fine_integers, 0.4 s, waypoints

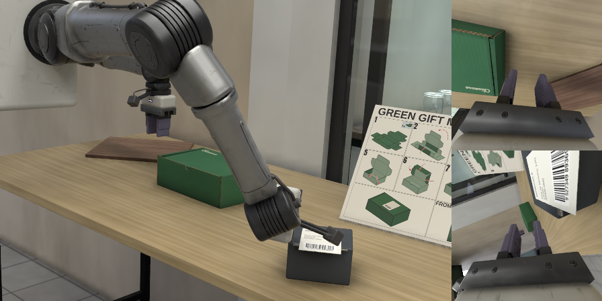R 331 -569 131, 70 65 -30, -28 -14 -95, 26. L 430 146 135, 0 0 -100, -18 98 0, 35. Base. Camera -423 -1490 532, 54 81 -24, 84 -54 4
33052,-56852,13070,-17117,8445,-5044,2584,43033,14610,13450,-2865,31282,-51,3521,0,0,0

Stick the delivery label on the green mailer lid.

31284,-67188,11922,-15116,6128,-5789,2584,43037,14624,13482,-2864,31279,-54,3521,-3,0,0
